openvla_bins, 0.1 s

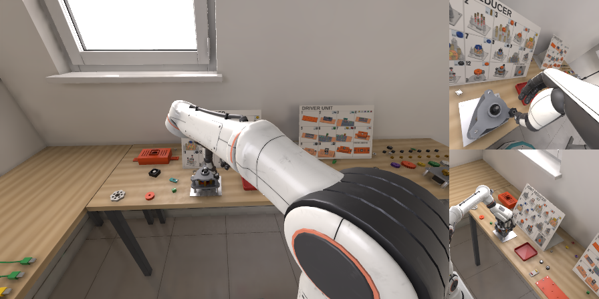R -19 73 686, 2 83 55, 74 -38 55, 34, tips 21 39 177, 33 94 178, 9 94 178, -14 57 93, -31 56 84. Base. Camera 586, 0 -83 -56

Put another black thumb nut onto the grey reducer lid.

145 125 133 129 116 122 65 128 128 128 128 128 128 128 128 128 128 128 128 128 128 128 128 128 128
